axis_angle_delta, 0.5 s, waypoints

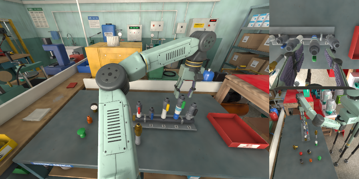R 664 -243 224, 0 1 -100, -5 -100 -1, 55. Base. Camera 245 1 514, 84 1 -54, 2 -100 0

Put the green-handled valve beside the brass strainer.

position: -0.2 0.0 -4.9; rotation: -0.99 0.12 -0.05 0.2
base: 0.0 0.0 0.0
